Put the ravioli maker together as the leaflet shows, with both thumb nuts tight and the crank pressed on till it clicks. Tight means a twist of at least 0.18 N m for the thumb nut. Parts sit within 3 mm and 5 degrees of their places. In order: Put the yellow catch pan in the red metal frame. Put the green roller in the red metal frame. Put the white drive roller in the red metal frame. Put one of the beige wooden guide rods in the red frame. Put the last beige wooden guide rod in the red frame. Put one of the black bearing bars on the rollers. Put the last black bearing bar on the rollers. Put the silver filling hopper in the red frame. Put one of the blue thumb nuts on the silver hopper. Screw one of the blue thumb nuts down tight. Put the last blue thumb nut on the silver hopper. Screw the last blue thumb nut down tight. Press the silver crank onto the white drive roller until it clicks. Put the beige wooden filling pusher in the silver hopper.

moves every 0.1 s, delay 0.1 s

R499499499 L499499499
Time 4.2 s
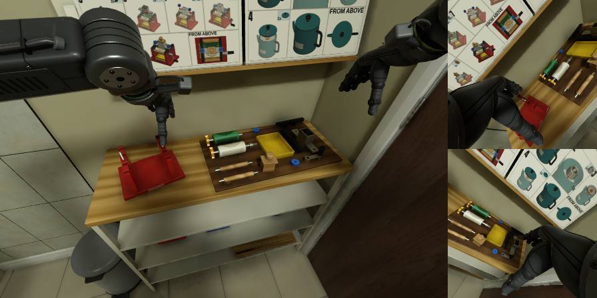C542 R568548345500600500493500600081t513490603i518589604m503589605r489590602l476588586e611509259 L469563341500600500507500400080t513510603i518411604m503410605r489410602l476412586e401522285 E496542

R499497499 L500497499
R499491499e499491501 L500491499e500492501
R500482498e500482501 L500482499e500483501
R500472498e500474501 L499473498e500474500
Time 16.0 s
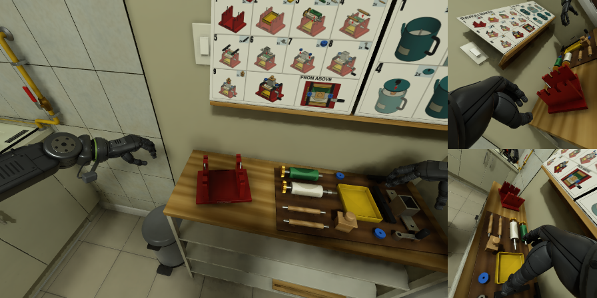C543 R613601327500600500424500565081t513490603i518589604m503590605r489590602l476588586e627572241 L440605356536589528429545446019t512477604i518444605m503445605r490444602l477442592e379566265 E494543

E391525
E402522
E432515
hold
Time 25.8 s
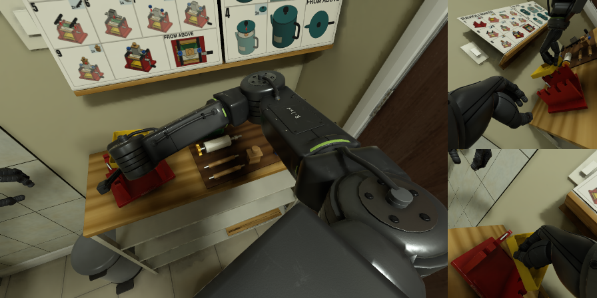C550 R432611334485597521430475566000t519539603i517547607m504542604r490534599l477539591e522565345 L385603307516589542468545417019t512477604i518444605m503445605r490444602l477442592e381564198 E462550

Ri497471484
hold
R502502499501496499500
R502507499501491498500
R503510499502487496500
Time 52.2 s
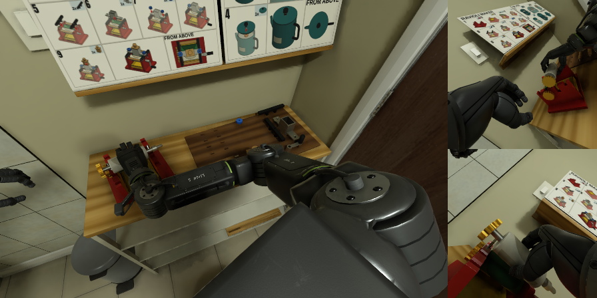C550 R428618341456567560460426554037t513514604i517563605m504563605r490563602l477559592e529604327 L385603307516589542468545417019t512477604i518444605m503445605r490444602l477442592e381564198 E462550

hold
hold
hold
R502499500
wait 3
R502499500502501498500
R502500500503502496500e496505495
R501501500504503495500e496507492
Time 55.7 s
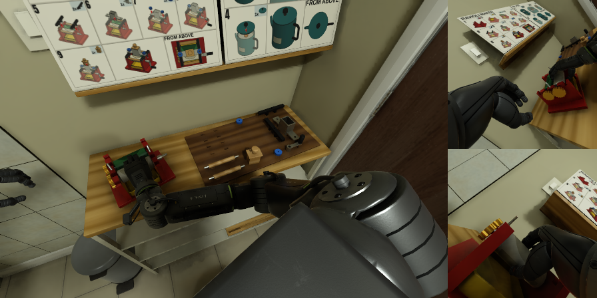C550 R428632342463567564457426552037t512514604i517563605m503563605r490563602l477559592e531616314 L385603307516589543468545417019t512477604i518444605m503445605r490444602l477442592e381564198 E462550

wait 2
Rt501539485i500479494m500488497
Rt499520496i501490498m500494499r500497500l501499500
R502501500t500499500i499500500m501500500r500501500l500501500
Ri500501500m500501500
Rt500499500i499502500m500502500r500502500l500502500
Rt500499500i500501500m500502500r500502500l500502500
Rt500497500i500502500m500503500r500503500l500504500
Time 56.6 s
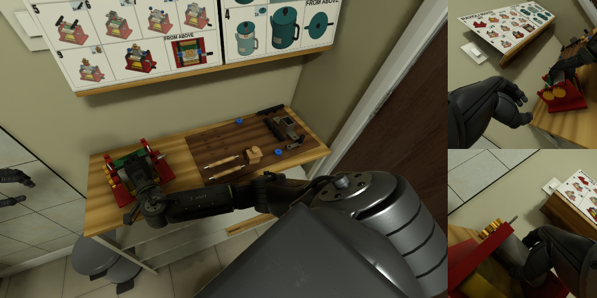C550 R429633342463567564457426552042t513511605i517567605m504566606r489566602l477561592e531616314 L385603307516589543468545417019t512477604i518444605m503445605r490444602l477442592e381564198 E462550

Rt500492500i500508500m500508500r500509500l500514499
Rt500494500i501509500r500508500l500512499
Rt500497500i501505500m500503500r500504500
Rt500501500i500499500m500499500r500499500
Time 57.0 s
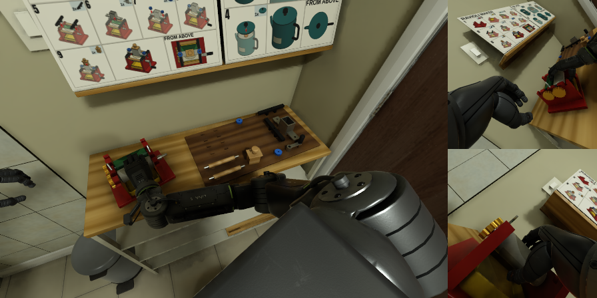C550 R429633342463567564457426552056t512505605i517574605m504573606r489573602l476573591e531616314 L385603307516589543468545417019t512477604i518444605m503445605r490444602l477442592e381564198 E462550

Ri500497500
Rr500499500
R504493494
R508485486e506506492
R514478483499500500500l500500501e511511485
R519476486498501499500e514510486
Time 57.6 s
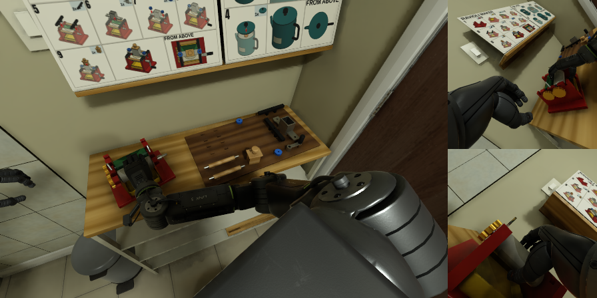C550 R429631340463567564457426552053t512507605i518572605m504572606r489572602l476574591e532617313 L385603307516589542468545417019t512477604i518444605m503445605r490444602l477442592e381564198 E462550

R528479496494502498500e520504495
R540485507489503495500e529497506
R551492517485505493500l500501499e538491513
R559498523482505492500e544486516
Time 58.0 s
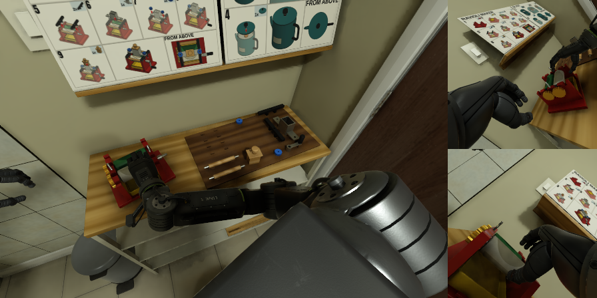C550 R438624338465572560456431557053t512507605i518572605m504572606r489572602l476574592e538619311 L385603307516589543468546417019t512477604i518444605m503445605r490444602l477442592e381564198 E462550

R563502526480506491500e548482516
R565505527480506491500l500502499e551477516
R565507527480506491500l500502499e551473516
R565509526480506491500l500502499e551469514
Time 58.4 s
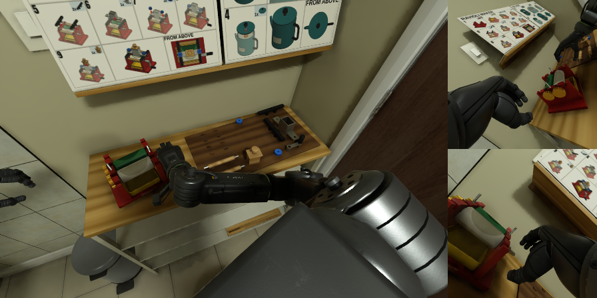C550 R458625346476586545454450573053t512507605i518572605m504572606r489572602l477573592e554614316 L384603307516589543468546417019t512477604i518444605m503445605r490444602l477442592e381564198 E462550

R564511527479506491500e549465513
R562512528479506491500e545461511
R559514527480506491500e540461509
R554515524482506491500e534462507
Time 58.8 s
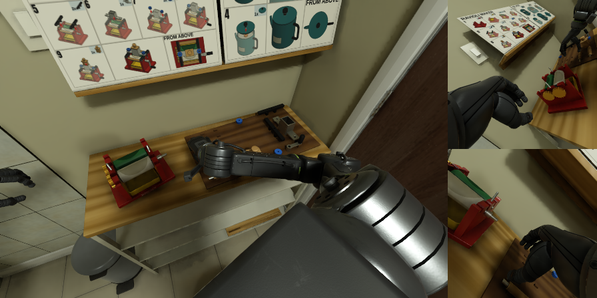C550 R480629354488596524455474585053t512507605i518572605m504572606r489572602l478572593e572602321 L384603307516589543468545417019t512477604i518444605m503445605r490444602l477442592e381564198 E462550

R543517519486505493500
R530518513491503495500
R517515507495502498500
R508509503498501499500
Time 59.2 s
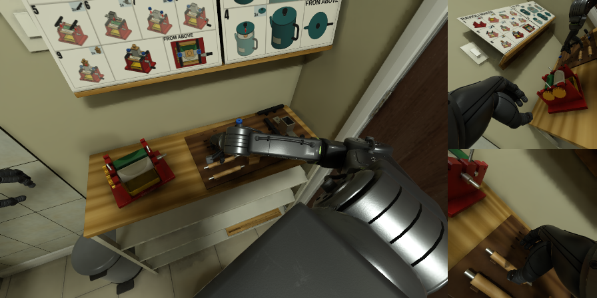C550 R496636361498600506458494591053t512507605i518572605m504572606r489572602l478572593e582591322 L384603307516589542468545417019t512477604i518444605m503445605r490444602l477442592e380564198 E462550

R503504501
hold
hold
R501500499
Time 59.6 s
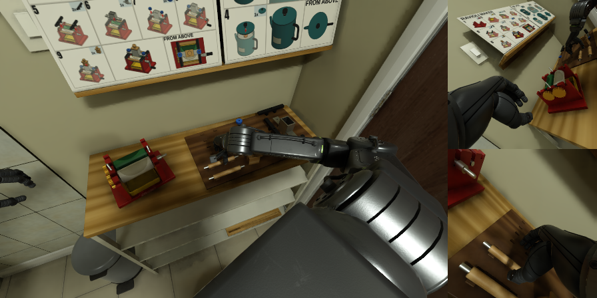C550 R497638362498600504459495591053t512507605i518572605m504572606r489572602l478572593e582591322 L384604307516589542468545417019t512477604i518444605m503445605r490444602l477442592e380564198 E462550

hold
R501502499t500503500i500497500m500496500r500497500l499501499
R500508499t500508500i500492500m500491500r500491500l499495499
R499516499t500501500i500499500m500499500r500494500l499496499
R499521499t501513499i500494500m500497499r500494500l499495499
R499522499500500500500t500502500i500497500m500496500r500498500l500503499
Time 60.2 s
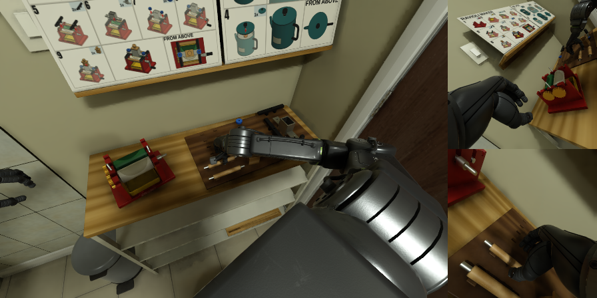C550 R497641362498600504459495591044t513511605i518568606m504567606r489565602l477566592e582593321 L384604307516589542468545417019t512477604i518444605m503445605r490444602l477442592e380564198 E462550

R500518499t500504500i500495500m500494500r500496500l500498500
R500514499m500498500l500496500
Rt501517496i500491498m500497498
Rt500502500i500498500m500498500l500499500
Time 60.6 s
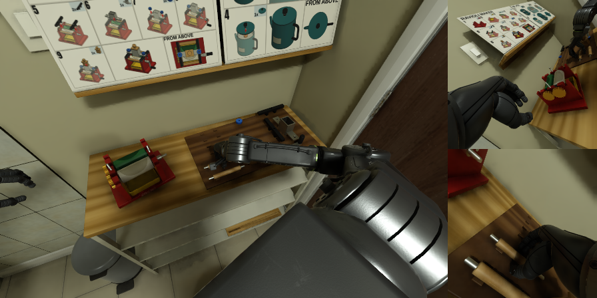C550 R497647362498600504459496591034t513516605i518563606m504562606r489562602l477565592e581595320 L384604307516589542468545417019t512477604i518444605m503445605r490444602l477442592e380564198 E462550

Rt501509498i500495499m500496499l500499500
Rt499494502i500503501m500500501
Rt499493501
Rt499494501i500501500m500501500
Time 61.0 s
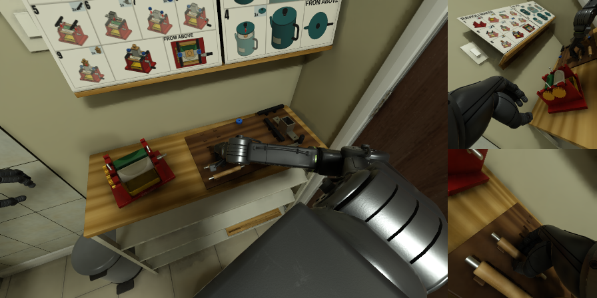C550 R497648362498600504459496591022t513524603i518558605m504559605r489561602l477563592e581596319 L384604307516589542468545417019t512477604i518444605m503445605r490444602l477442592e380564198 E462550

Rt500502501i500495500m500495500r500495500l500495500
Rt500503501
Rt500504500i500495500r500495500l500495500
Rt500505500i500495500m500495500r500495500l500495500
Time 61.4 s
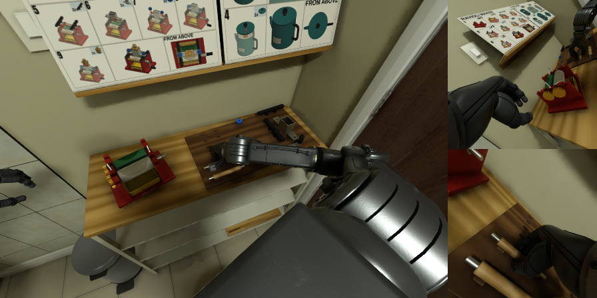C550 R497647362498600504459496591022t513522605i518556605m504557605r489557602l477559592e581596320 L384604307516589543468545417019t512477604i518444605m503445605r490444602l477442592e380564198 E462550

Rt500506500i500495500m500495500r500495500l500494500
Ri500497500m500495500r500495500l500494500
Rt500507500i500500499m500500499r500495500l500494500
Rt500508499m500501499r500500499l500494500
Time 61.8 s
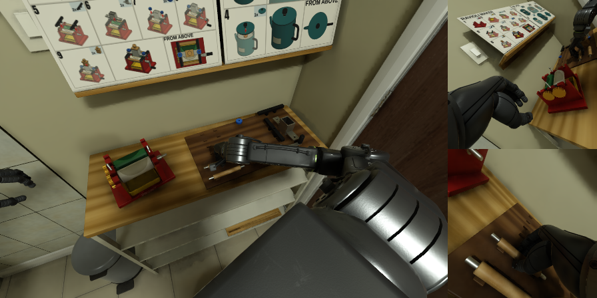C550 R497647362498600504459496591014t513525605i518552606m504552606r489552602l476552592e581596320 L384604307516589542468545417019t512477604i518444605m503445605r490444602l477442592e380564198 E462550

R501502499t500506498i500497499m500498499r500499499l500497500
Rt501512496i500492499m500494499r500497499
Rt502517493i499488497m500492498r500498499
Rt502519493r501497499
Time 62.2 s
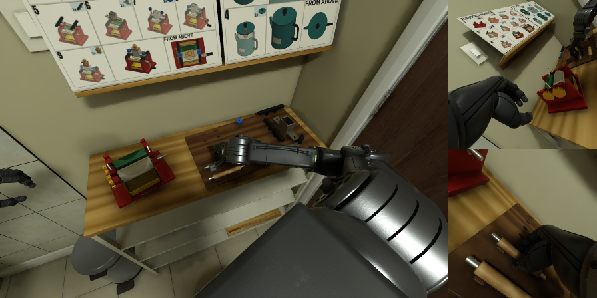C550 R497647362498600504459496591012t512528605i518552605m504553605r489552602l476547592e581596320 L384604307516589543468545417019t512477604i518444605m503445605r490444602l477442592e380564198 E462550

Rr501497499
hold
Rr500498499
R501500500
R501499500
R501498500
R501497500
R501495499
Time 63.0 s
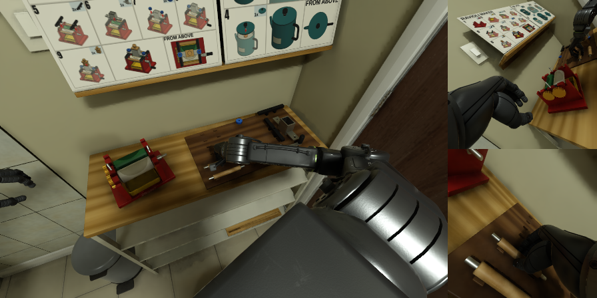C550 R497647362498600504459496591011t512528605i517551605m503552605r489551601l476547592e581596320 L384604307516589542468545417019t512477604i518444605m503445605r490444602l477442592e381564198 E462550

R501488499
R500479499
R493470496501499500500
R481464491503498502500
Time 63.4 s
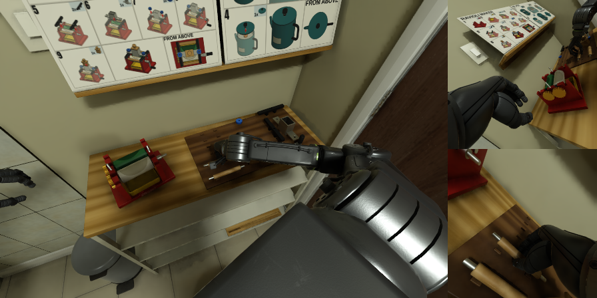C550 R497644362498600504459495591011t513528605i517551605m503551605r490551601l476547592e581594320 L384603307516589542468545417019t512477604i518444605m503445605r490444602l477442592e380564198 E462550

R468462485505497503500
R457464480507496504500
R452468477508496505500t501519493i500489496r500500501e463509518
R450472477507495505500e462480536
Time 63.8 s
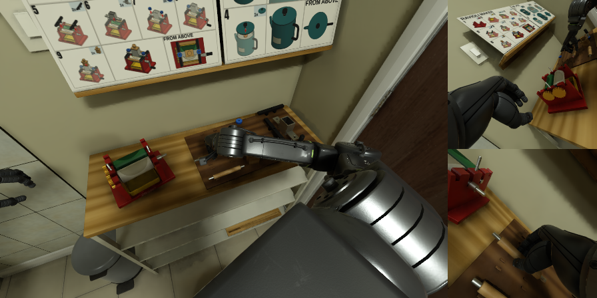C550 R488632358495599509456490589011t513528605i517551605m503551605r490551601l476547592e575597322 L384603307516589542468545417019t512477604i518444605m503445605r490444602l477442592e380564198 E462550

R452476479507495505500e461450551
R455479480507495504500r500498499e455431555
R457482480507496504500e447423549
R456483479507496505500e435417540
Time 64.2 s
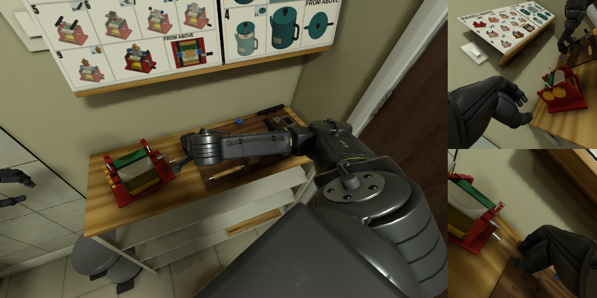C550 R470623350489598518452479585011t513528605i517551605m503551605r489551602l476547592e561586337 L384603307516589542468545417019t512477604i518444605m503445605r490444602l477442592e381564198 E462550

R451483478507495505500e421415527
R448483478508495505500e412420512
R445484477509495504500e409430496
R448489478509495504500e418449486
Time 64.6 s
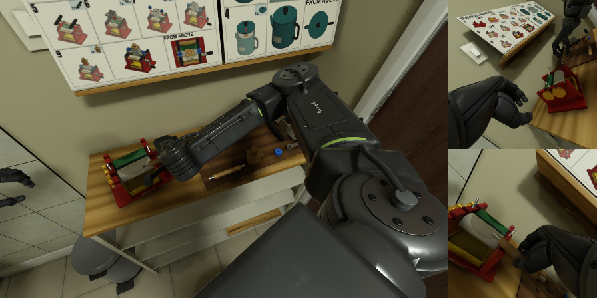C550 R451617342481595527449467580010t513528605i517551605m503551605r489550602l476547592e529553347 L385603307516589542468545417019t512477604i518444605m503445605r490444602l477442592e381564198 E462550

R453497480508495504500e431471481
R465505485506497503500e450490483
R479513491504498502500e469504489
R491516495e483510494
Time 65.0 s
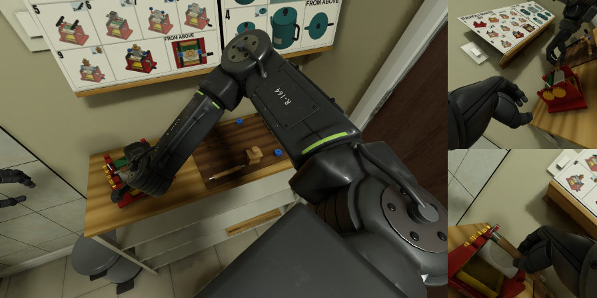C550 R436616337476591533447459574010t513528605i517551605m503551605r489550602l476547592e512546342 L385604307516589543468546417019t512477604i518444605m503445605r490444602l477442592e381564198 E462550

R498513498
hold
hold
hold
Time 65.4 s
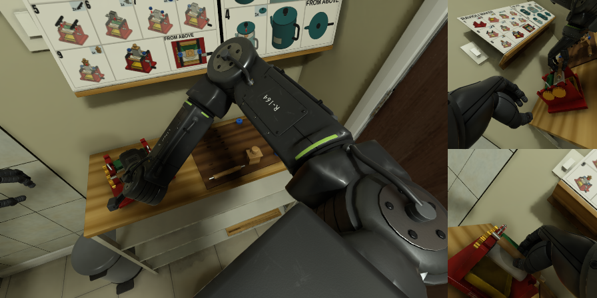C550 R434621335475590535447457573010t513528605i517551605m503551605r489550602l476547592e508549340 L385603307516589542468545417019t512477604i518444605m503445605r490444602l477442592e381564198 E462550

hold
R502503499501497500500
R503507498501495499500
R503511498501495499500
R503513499
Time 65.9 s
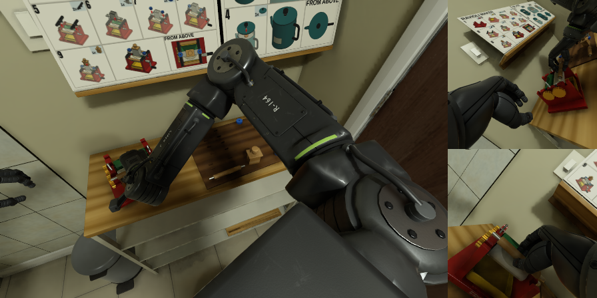C550 R434622335475590535444457571010t513528605i517551605m503551605r489550602l476547592e508549341 L385603307516589543468545417019t512477604i518444605m503445605r490444602l477442592e381564198 E462550

R502514499
R502513499
R502509500
R502506500t500519493r500500501e497502499
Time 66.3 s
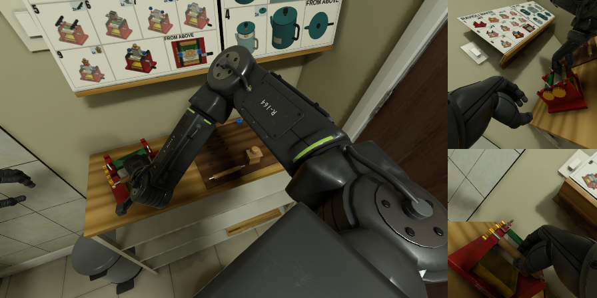C550 R434627335474590535442457570010t513528605i517551605m503551605r489550602l476547592e508553341 L385603307516589542468545417019t512477604i518444605m503445605r490444602l477442592e381564198 E462550

hold
hold
Rr500497499
hold
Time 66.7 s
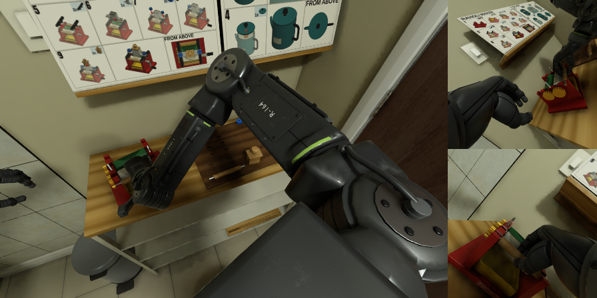C550 R434628335474590535442457569010t512528605i517551605m503551605r489551603l476547592e507553341 L385604307516589543468546417019t512477604i518444605m503445605r490444602l477442592e381564198 E462550

hold
R501499500
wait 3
R502500500t500511497i500493498m500496499r500498500
R502501500t500502500i500499500m500499500r500499500
Rt500499500i500501500m500501500r500501500l500501500
Rt500499500i500502500m500502500r500502500l500502500
Rt500498500i500502500m500502500r500503500l500503500
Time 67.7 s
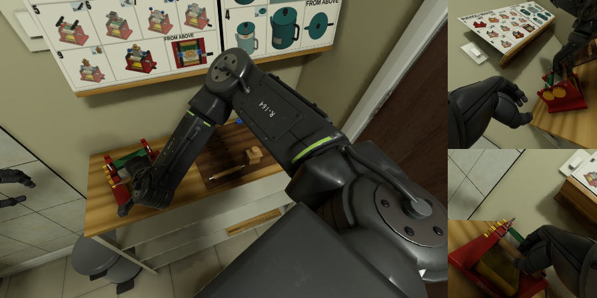C550 R434628335474590535442457569014t512526605i517553606m503552606r489552603l476548592e507553341 L385604307516589543468546417019t512477604i518444605m503445605r490444602l477442592e381564198 E462550

Rt500498500i500502500m500503500r500503500l500503500
Rt500494500i500505500m500505500r500506500l500508500
Ri500503500l500508500
Rt500497500l500507500
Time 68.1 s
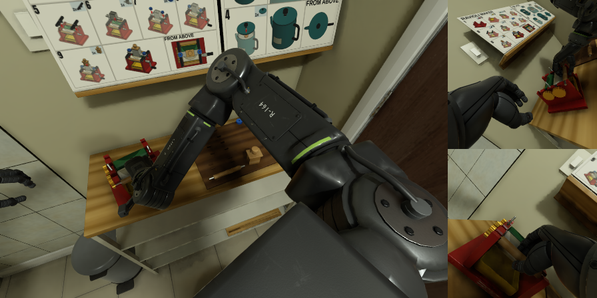C550 R434628335474590535442457570021t512522605i517557606m503557606r489557603l476554592e507553340 L385604307516589543468545417019t512477604i518444605m503445605r490444602l477442592e381564198 E462550

R501500500l501504500
hold
Rr501500499
hold
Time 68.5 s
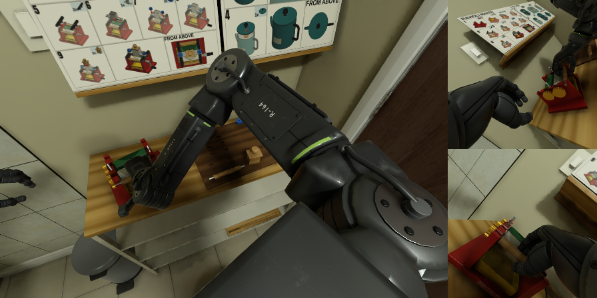C550 R434628335474590535442457570024t512521605i517557606m503558606r489558602l477559592e507553341 L385604307516589543468546417019t512477604i518444605m503445605r490444602l477442592e381564198 E462550

Ri501501500
Rt500500499
hold
R502495498
R505487495m500500499
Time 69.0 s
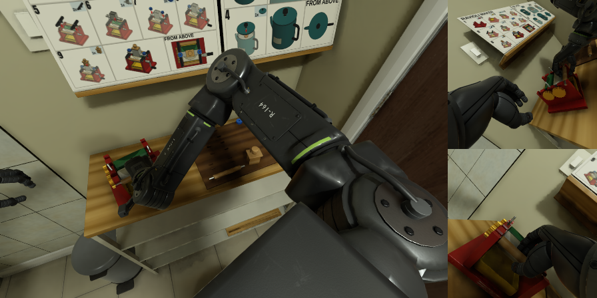C550 R434628335474590535442457570024t512521604i518557605m503558606r490558602l477559592e507553340 L385604307516589543468545417019t512477604i518444605m503445605r490444602l477442592e381564198 E462550

R511479494500500499500e506483502
R520478497499502498500e509474503
R532482503497504496500e516472504
R544490509496506494500m500500501e527476508
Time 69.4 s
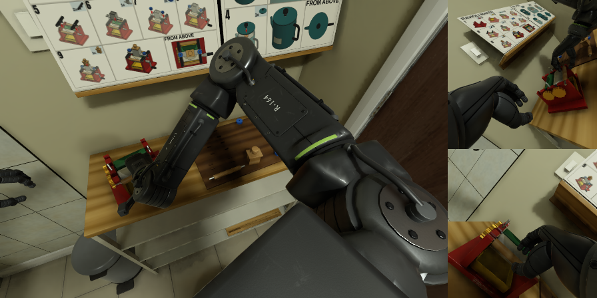C550 R440622334477591534443459571025t512521604i518558606m503558605r490559602l477559592e510546342 L385604307516589543468546417019t512477604i518444605m503445605r490444602l477442592e381564198 E462550

R554497513494507492500e537483510
R560503515494508490500e541488510
R562507515493508490500e544491509
R561509514493508489500e543493507
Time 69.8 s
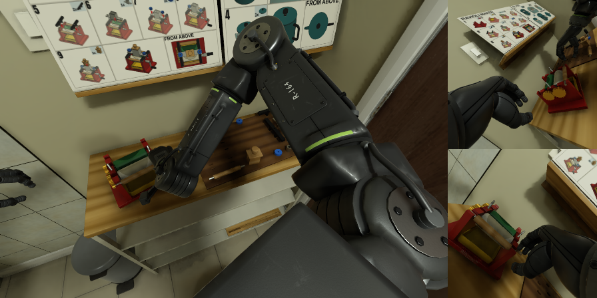C550 R456622338487595530445468577025t512521604i518558606m503558606r490559602l477559592e520542344 L385604307516589543468546417019t512477604i518444605m503445605r490444602l477442592e381564198 E462550

R560510514493509489500e544494505
R561512515494509489500e545496503
R561514516494509490500e551503501
R561516516494509490500e560514500
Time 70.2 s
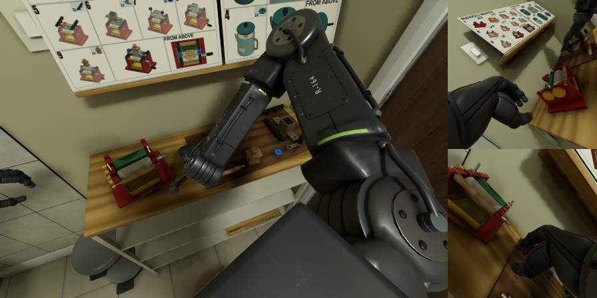C550 R479626343502597522450482585025t512521604i518558606m503558606r490559602l477559592e539540346 L385603307516589542468546417019t512477604i518444605m503445605r490444602l477442592e381564198 E462550

R559519516493508490500e565525496
R554520515494507491500e563529492
R545520514495506493500e552526490
R531520510497505495500e534524492
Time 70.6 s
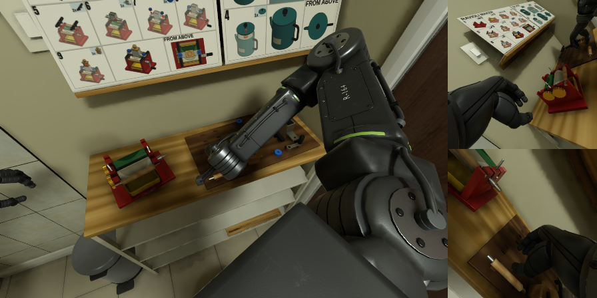C550 R497633349514598514457493590025t512521604i518558606m503558606r490559602l477559592e560549344 L384604307516589542468545417019t512477604i518444605m503445605r490444602l477442592e380564198 E462550

R518516506e519520495
R509512502500501498500e509516496
R504506501e505510498
hold
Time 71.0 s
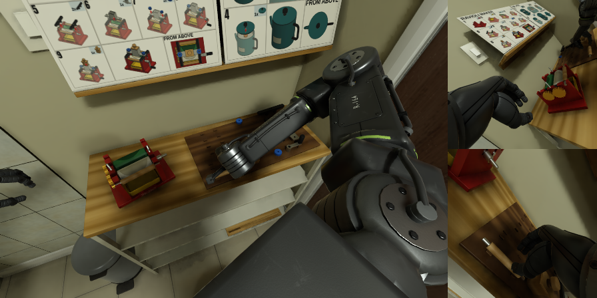C550 R502637350517598513459495591025t512521604i518558606m503558606r490559602l477559592e565553343 L384603307516589542468545417019t512477604i518444605m503445605r490444602l477442592e381564198 E462550

R501500500500500500500
hold
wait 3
R500500498
hold
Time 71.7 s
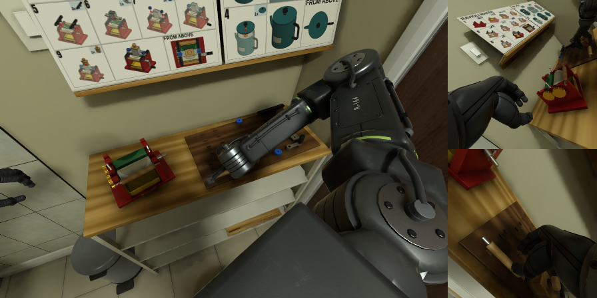C550 R502637351517598513459496591025t512521604i518558606m503558606r490559602l477559592e566554343 L384603307516589542468545417019t512477604i518444605m503445605r490444602l477442592e381564198 E462550

hold
hold
R499508500t500498501i499502500m500502500r500502500l500502500e497507501
R498516500i499503500m500503500r500503500l500503500e495515501
R498522499t500498500
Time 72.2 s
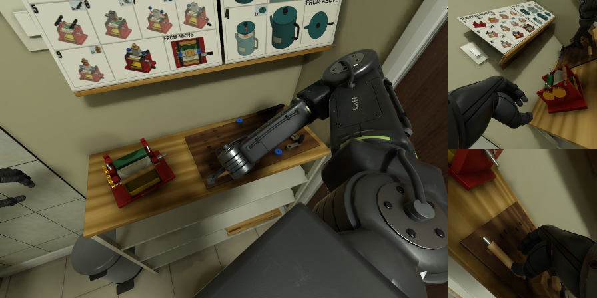C550 R502638350517598513459496591025t512520604i518558606m503558606r490559602l477560592e566555343 L384603307516589542468545417019t512477604i518444605m503445605r490444602l477442592e381564198 E462550

R500522499i500501500
R501518498e498516499
R501513498e500513499
R501507499e501510498
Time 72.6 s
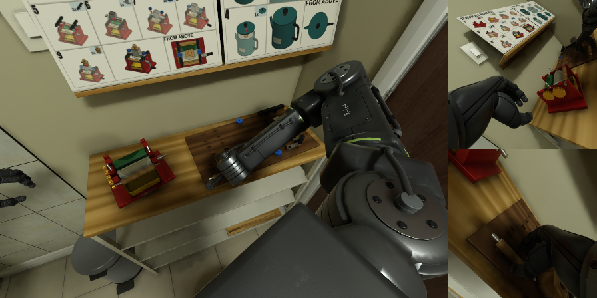C550 R501646350518598513459496591030t512518604i517561606m503561606r490561602l477562592e564561343 L384604307516589542468545417019t512477604i518444605m503445605r490444602l477442592e381564198 E462550

Re500504499
hold
hold
Rt501500500
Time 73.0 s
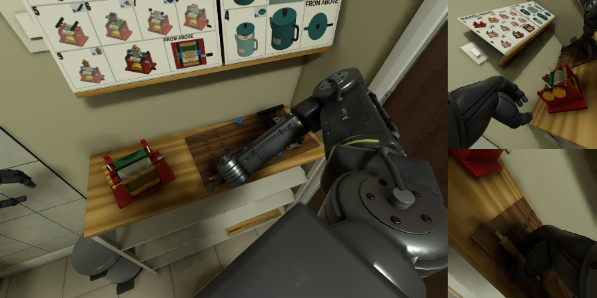C550 R502648350517598513459496591030t512518604i517561606m503561606r490561602l477562592e564564343 L384604307516589543468545417019t512477604i518444605m503445605r490444602l477442592e381564198 E462550

hold
Rt501505500i500494500m500494500r500496500l500497500
hold
Ri500494500m500494500r500496500l500496500
Rt500504500i500494499m500494499r500496500l500496500
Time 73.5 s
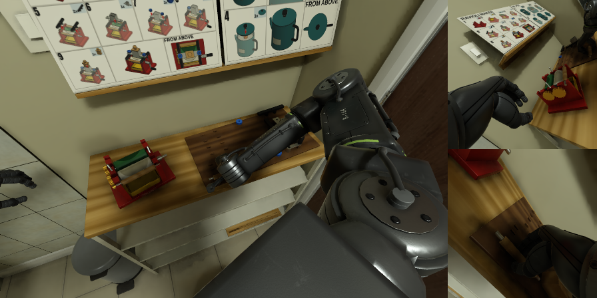C550 R501648350517598513459496591021t513522604i517555606m503556606r490558602l477560592e564564343 L384604307516589542468545417019t512477604i518444605m503445605r490444602l477442592e381564198 E462550

Rt500504500i500494500m500494500r500496500l500495500
Ri500494500m500494500r500496500l500494500
Rt500504500i500501500m500500499r500496500l500494500
Rt500503499i500497499m500498499r500494500l500492500
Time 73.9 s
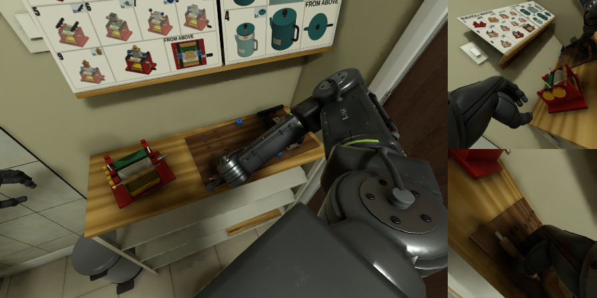C550 R501648350517598513459495591013t513525605i517551606m503551606r490553602l477553592e564564342 L384604307516589542468545417019t512477604i518444605m503445605r490444602l477442592e381564198 E462550

Rt501509497i500493497m500496498r500491500
Rt501515495i500489497m501493498
Rt501516494i499489496r500498499
Rt501517494i499489496r500497499l500499499
hold
